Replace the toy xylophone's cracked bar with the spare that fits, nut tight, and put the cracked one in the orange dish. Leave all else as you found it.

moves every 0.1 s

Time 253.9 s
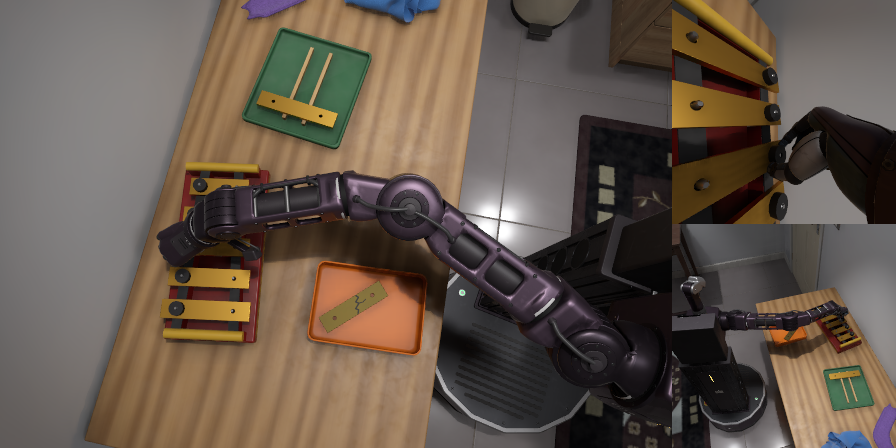C575 R428699290480593531416500445013t512520604i513555606m505537562r491534555l482532550e521649295

R498499503478554494500t501513497m500500497r500500497
R499499504475554497500t502514496i502485495m500500497l501500498
R501499505473554501500r500500498
R502499505474552505500m500500497r500500498l501500498e499488491
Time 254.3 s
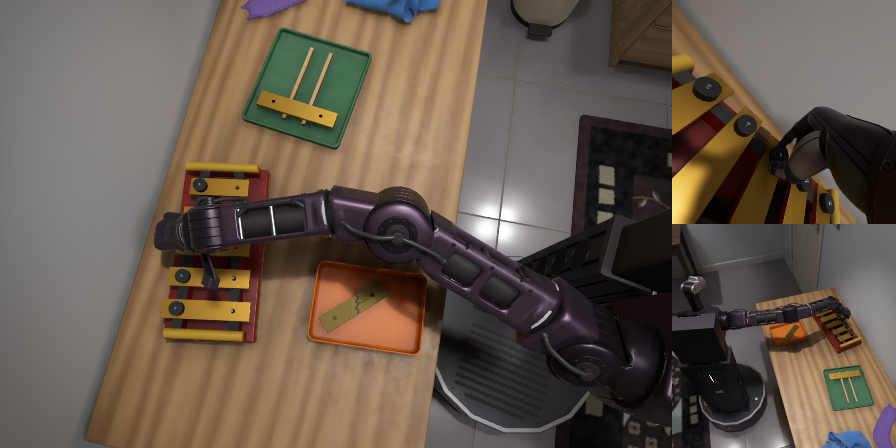C575 R427699291500600505401500515011t513522604i513554605m505537558r492534552l483533547e518646288

R504499504476551510500t501513497r500500498l500500498e502480493
R506500503479550513500
R507500501483550516500m500500498r500500498l500500498
R507500500487550516500
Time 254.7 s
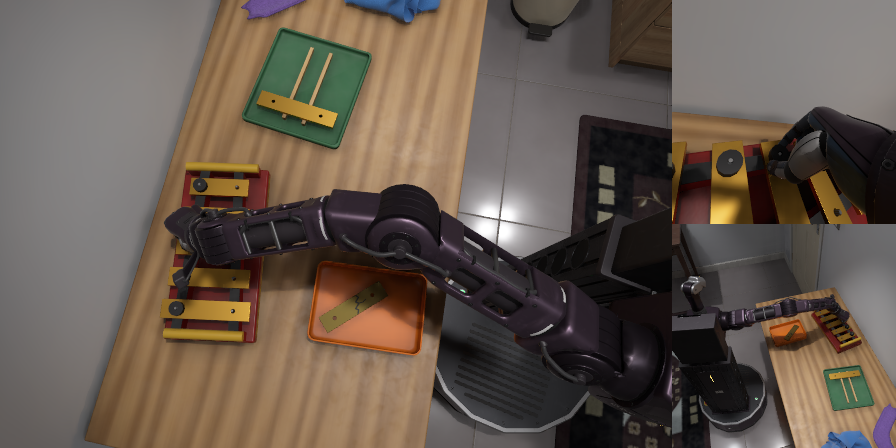C575 R428699291479596482433499574011t513522604i513554605m505537556r492533550l482533545e518636284

R507501497491553516500
R506501496494554515500m500501498r500501498l500501499
R505500495498550511500
R503500494500543506500
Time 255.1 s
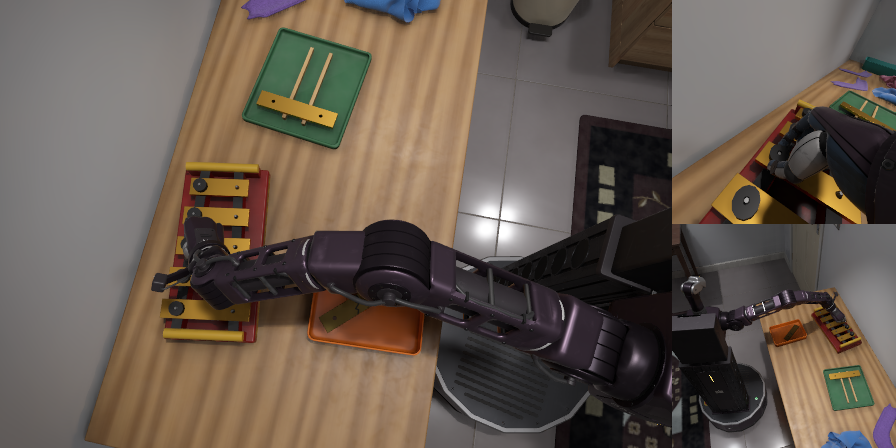C575 R428699291454588495489500599012t513522604i513555605m505538554r492534548l482533544e514636271

R503500496500533503500
R504501498499518502500
R504500498
hold
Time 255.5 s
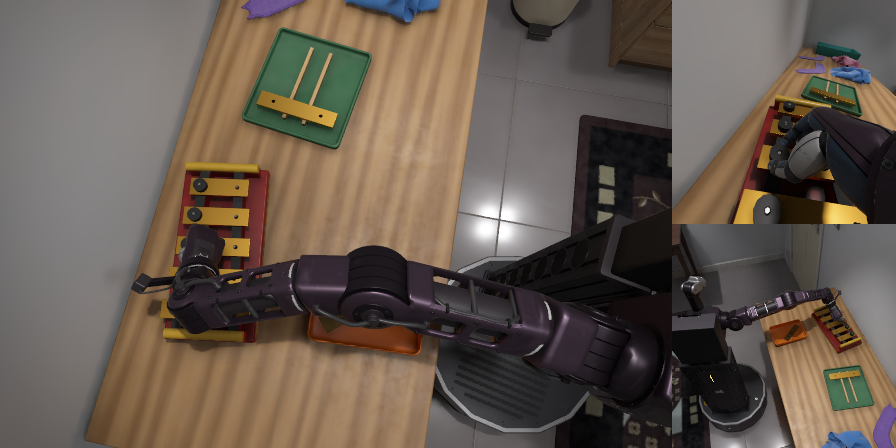C575 R428699291451586513526500597011t513522604i512555605m505538553r492534548l482534544e510644266

hold
R502499499500500500500
hold
hold
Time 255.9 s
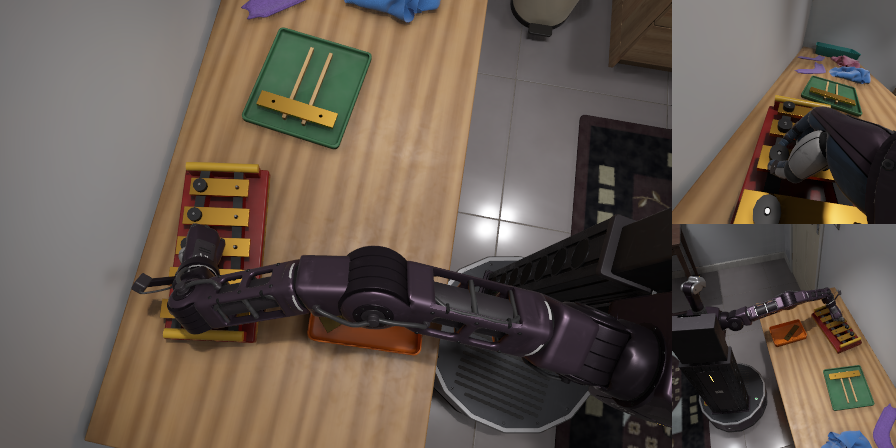C575 R428699291451586514526500596012t513522604i512555605m505538553r492534548l482534544e510645266

R502499499
R502499500500500500500
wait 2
R502499499
Rt500513496r500501500
R502499499499496499500t500506498i501492498
R503500498499491499500t500499500i500501500r500499500
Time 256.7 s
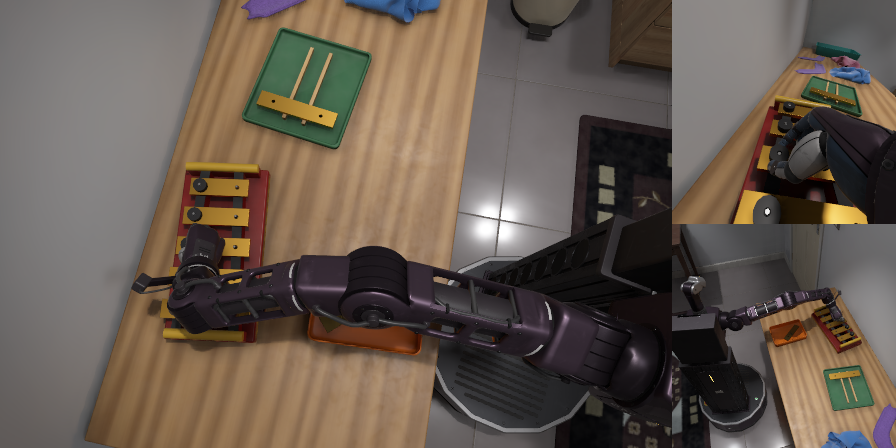C575 R428699291451586513525500597012t513522604i512555605m505538553r492535548l482534544e510644267

R502499499500478497500t500497500i500502500r500499500
R501499501500461495500t500496500i500503500
R500499504501449491500t500497500
R499499504503447487500
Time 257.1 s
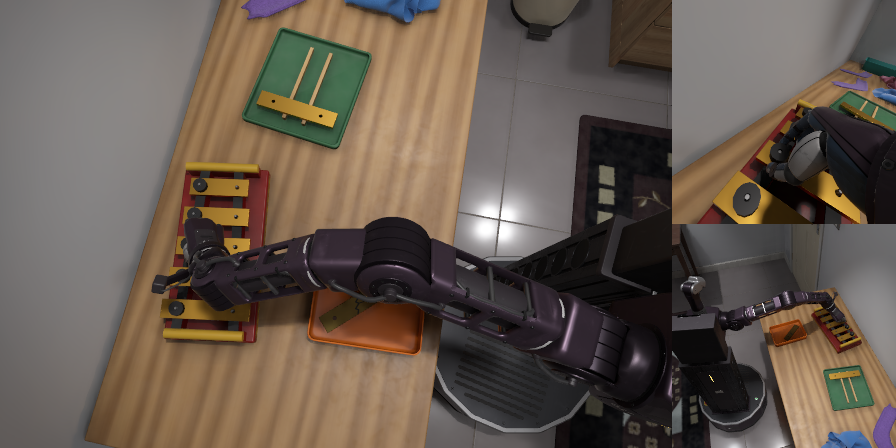C575 R428699291456590491479499598017t513518604i512559606m505538553r492534548l482534544e516635275

R498498502507448484500
R497498500511450484500i500501500m500499503r500500503l500500501
R497498498516449484500m500498506l500499504
R497499497521448486500m500498506r500499503
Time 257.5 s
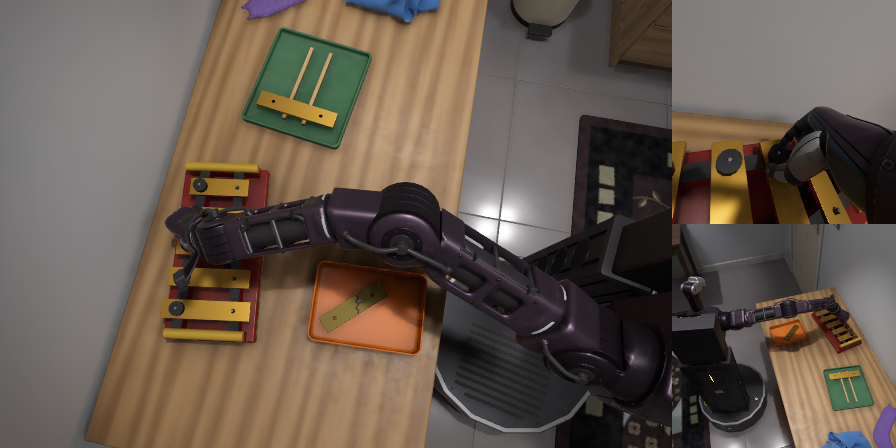C575 R428699291487598484422500562017t513518604i512560606m505537555r492534550l482533545e519640287

R498499495525446489500t499501500m500500506r500501504
R500500495527446493500r500500503
R502500494528446497500m500500502r500501503l500500501
R503500495527445503500m500500502l500500501
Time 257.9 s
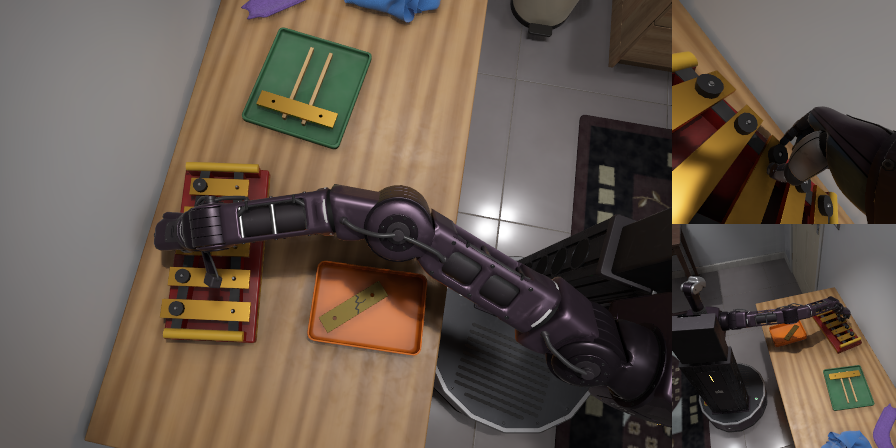C575 R427699291498599515400499493017t512519604i512560606m505536561r492534554l482533548e518647289

R505500496524445507500r500500502l500500501
R506500498519445509500l501500502
R506501500514446509500
R504501502509448508500
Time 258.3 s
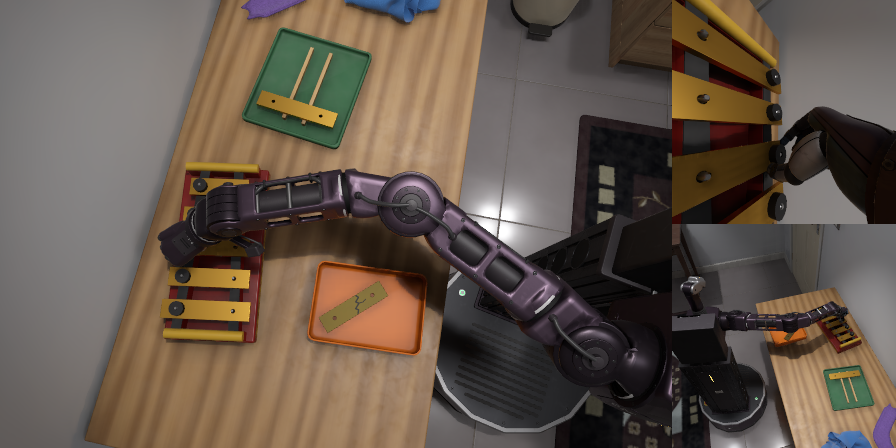C575 R428699291469590530431500428017t512519604i512560606m505536562r492534556l482533550e522653298

R503500500505457507500
R502499498502475504500
hold
hold
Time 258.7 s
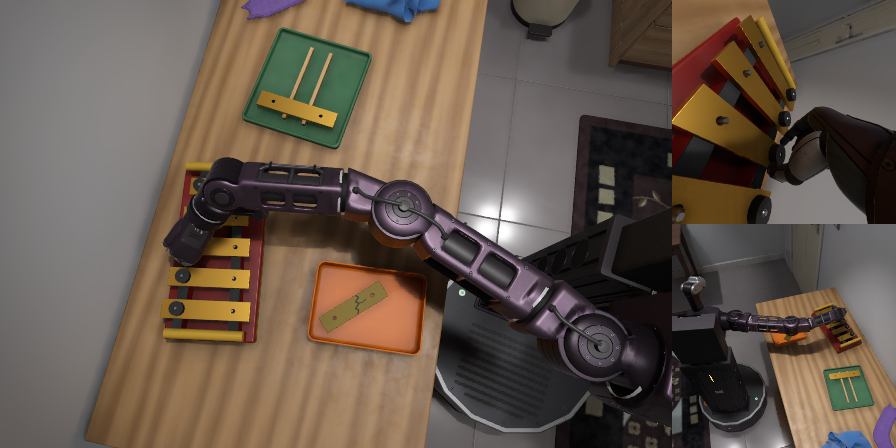C575 R428699291453587518464500407017t512519604i512560606m505536562r492534556l483533550e520661295

hold
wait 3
R502500498
hold
hold
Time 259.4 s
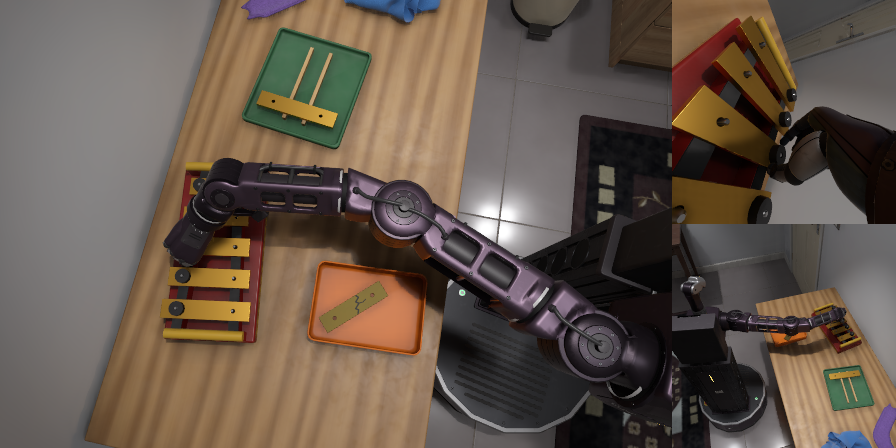C575 R428700291454587518464500407017t512519604i512560606m505536562r492534556l483533550e520660295

hold
R501498498500502500500t500504500i500494500
R501498498499505500500
R500498498499512499500t500499500i500494500
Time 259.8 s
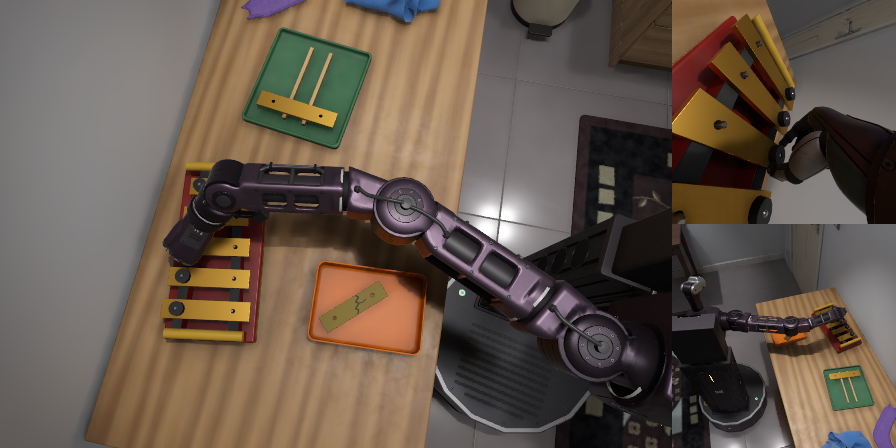C575 R428699290455587519460500408014t512520605i512556606m505536562r492534556l483533550e521660296

R500499498499520498500i501493500
R499498498497532495500t501505499i501495498e503476501
R498498498493543493500t501511498i502490497m500500498r500500498l500500498
R497498500488551491500t501517496i502485494m500500497
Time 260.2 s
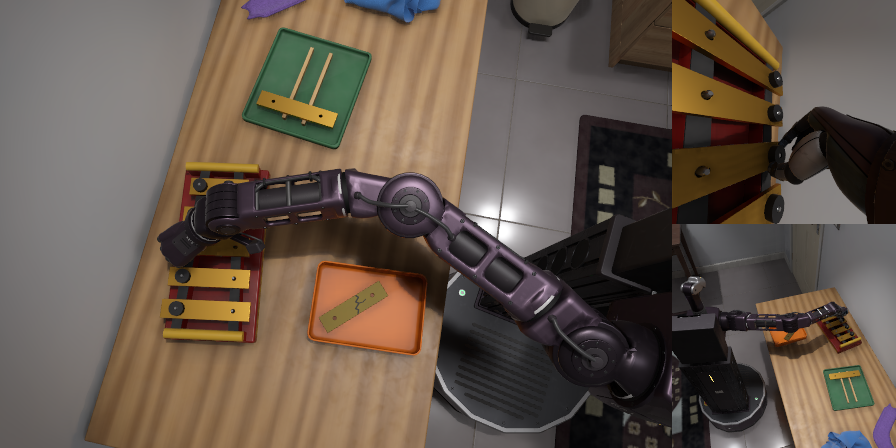C575 R428699290475592531423500437012t512521604i513554605m505536562r492534555l483533549e522652297

R496498501483553491500r500500497
R497498502479554493500t502514497i502484495m500500497l501500498
R499498503476554496500m500500497r500500498
R501498504474554501500r499500498l501500498
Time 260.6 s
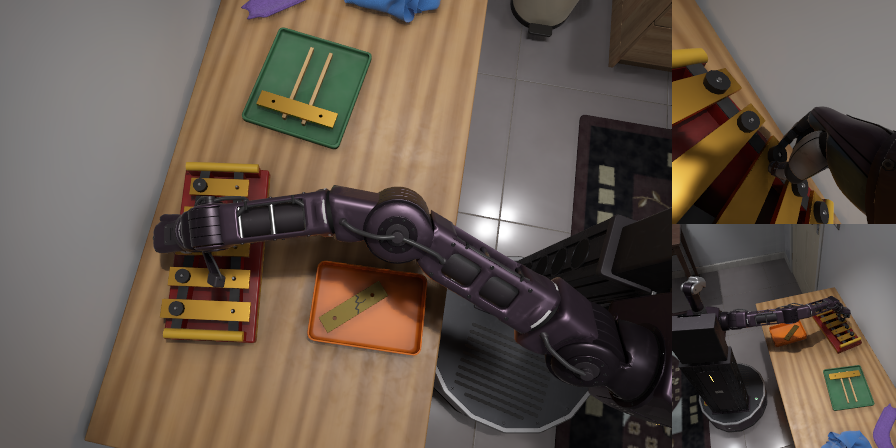C575 R427699291500599511400500504011t512521604i513554605m506537558r492534552l483533547e518646288

R502499504474553506500t502514496m500500497r499500498l500500498
R504499503476551510500
R505500502478551513500i503485495m500500497r500500498l500500498e503476491
R506500501482549516500
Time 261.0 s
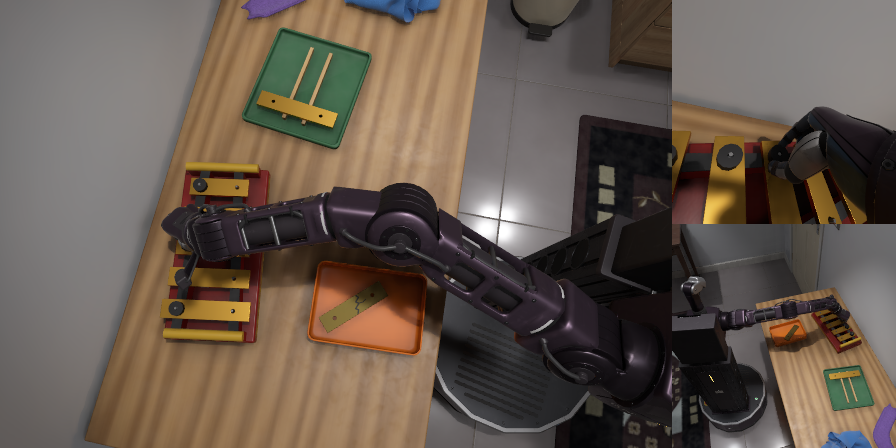C575 R427699291488598485421499561011t512522604i513554606m506537555r491534551l482533545e518640286

R506500499486550517500
R506500497491552516500m500501499r500501498l500501499
R505500495494554515500
R503500494498550512500
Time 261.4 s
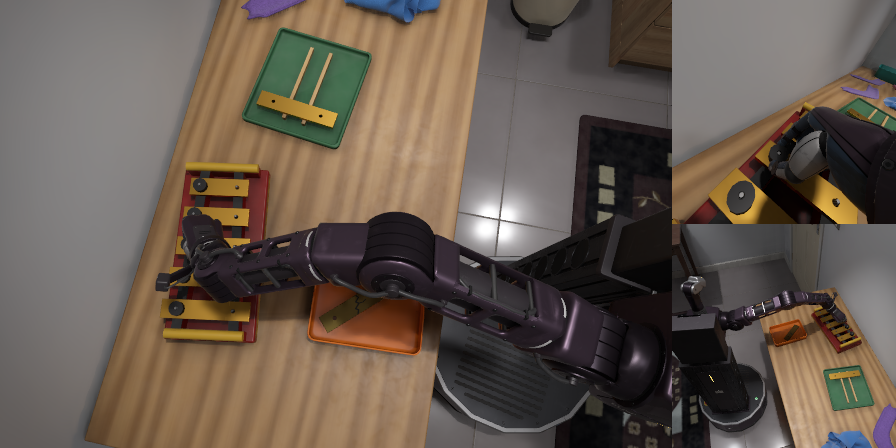C575 R428699291457590491479499598011t512522604i514555606m506537553r492534548l482533544e515634275

R502499494500544507500e480533472
R502500496500534504500e483536477
R503500498499520502500t504511497m500500499r500501499l500501499
hold
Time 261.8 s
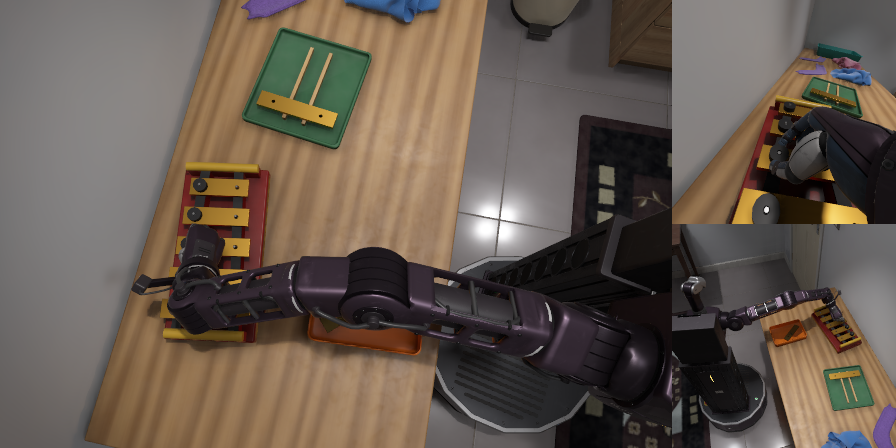C575 R428699291452587514526499597011t512523604i514555606m506538553r492535548l482534543e510644266

hold
hold
R502499498499495500500t501507499i500490498
R501499499500487499500t500501500i500499500
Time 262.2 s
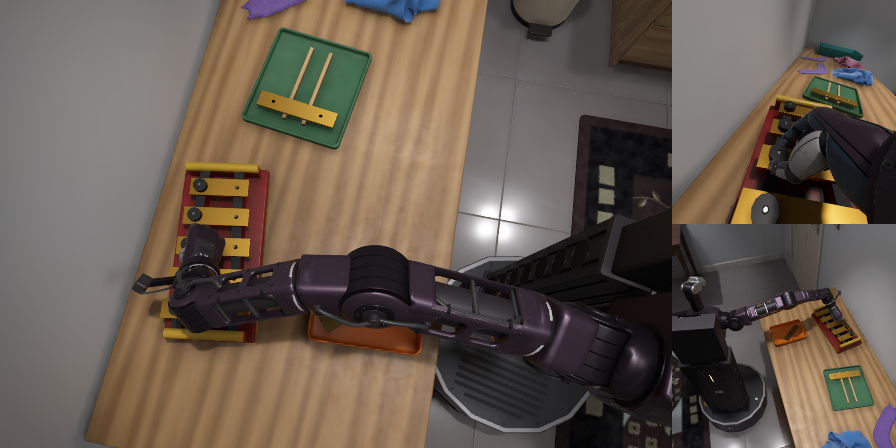C575 R428699291451587511522500598011t512523604i513556606m506538552r492535547l482535543e510644266

R500498501500469497500t499498500i500502500
R500498503500453493500t500496500i501503500
R500498504501445488500t500496500
R499499503505446485500t500499500
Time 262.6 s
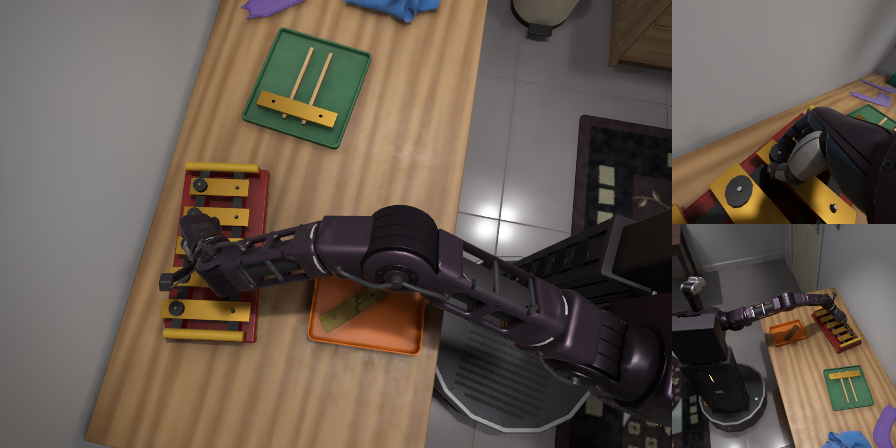C575 R428699291463592485462500592016t512519604i514559606m506538552r492535547l482535543e516634277

R497499501509449484500i500502499m500499503r500500501l500500501
R496499499513450484500t501500500i499501499m500499506r500498503l500499503
R497498498519449485500m500499507r500499505l501498504
R498499496523448487500t500499500l500499505
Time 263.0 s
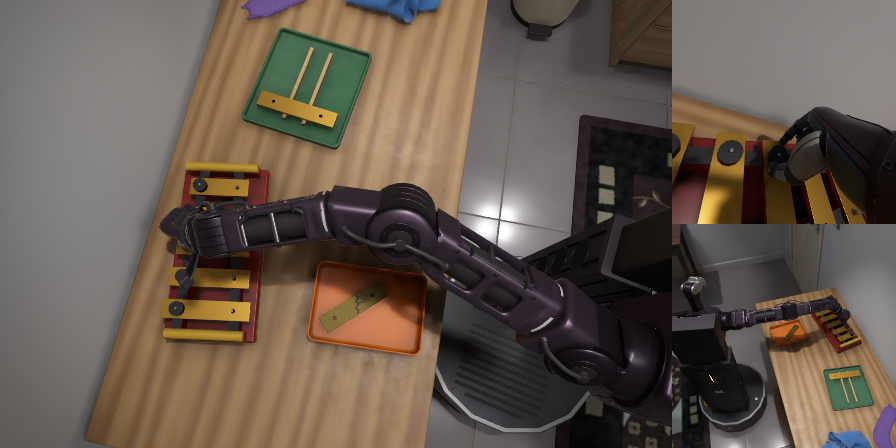C575 R427699291494599490412499547016t513519604i513560605m506536559r492534551l482533546e518642287

R500499494526446491500m500500503r500500503
R501500494527446495500l500500501
R502500495527446501500r500500502l501500501
R504500496526445505500m500500501
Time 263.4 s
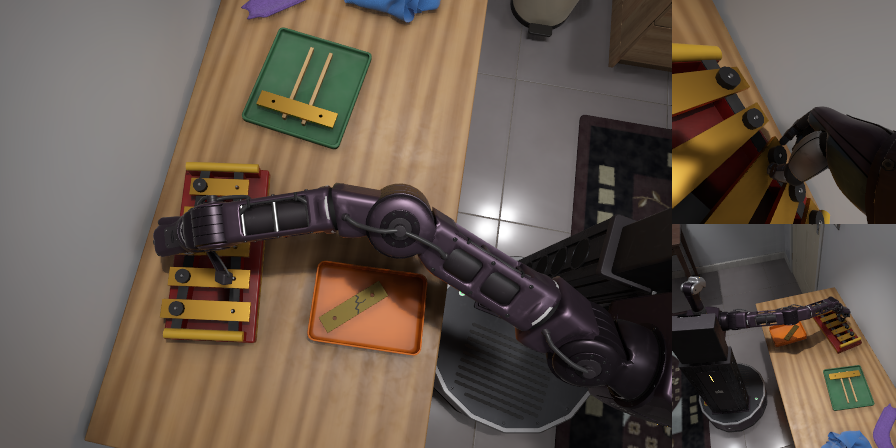C575 R427699290493597523403499475017t512519604i513560605m506536560r492534554l482533548e518647290

R505500498522445508500r500500502l500500501
R506500499517445510500
R505501500511446509500m500500501l500500501
R504501501507450508500i499500500
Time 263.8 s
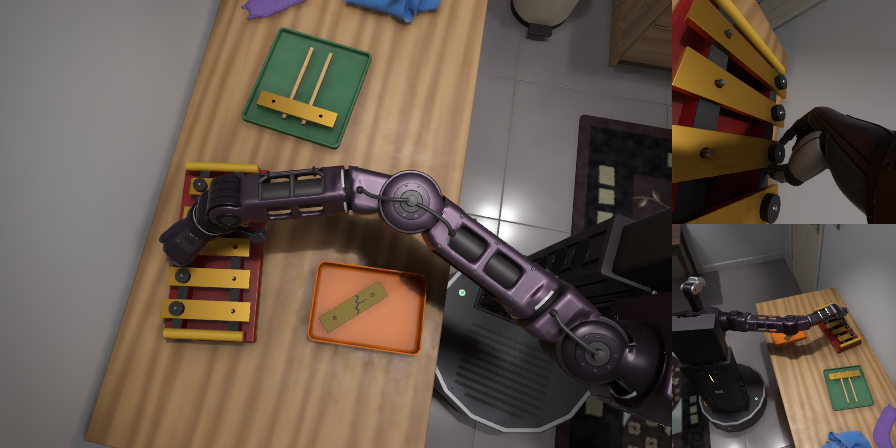C575 R428699291462589525445500417017t512519604i513560605m506536562r492534555l482533549e522655298

R503500499503465505500
hold
hold
R502499498501500500500
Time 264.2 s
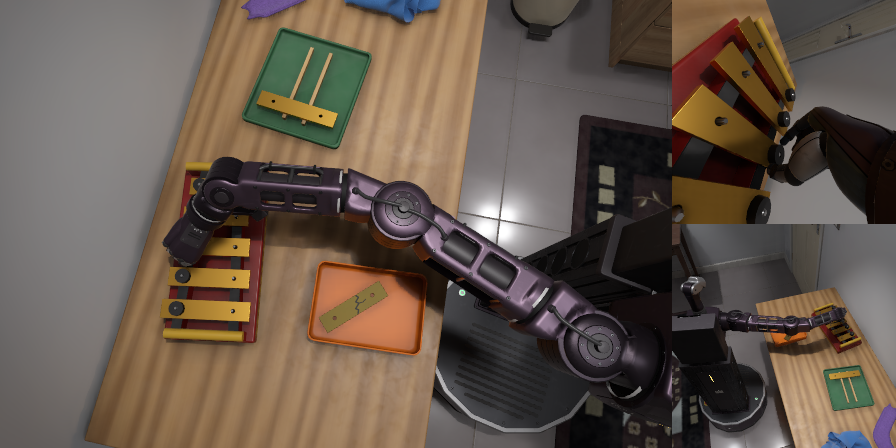C575 R428699291454587517464500407017t512518604i512560605m506536562r492534555l482533550e520661295

hold
R501500499
hold
hold
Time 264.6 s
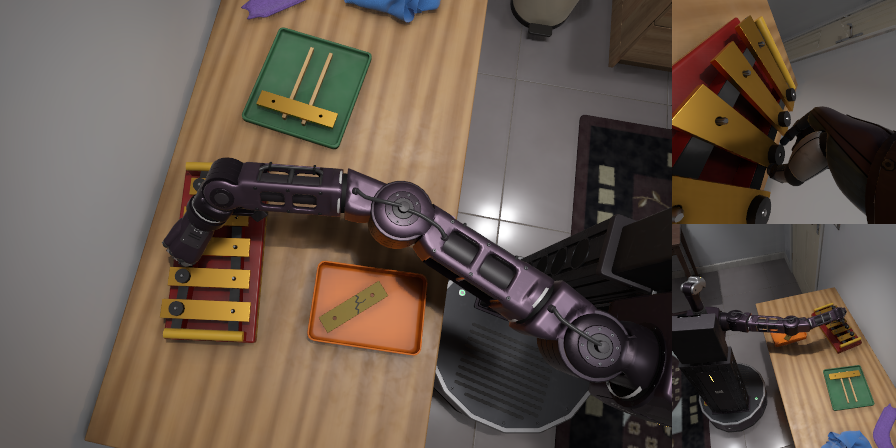C575 R428699291454587518464500407017t512518604i512560605m506536562r492534555l482533550e520661295

R501499499500502500500t500504500i500495500
R501499498500505500500
R501499498499512499500t500499500i500495500
R500499497499520498500i500494500e506485507
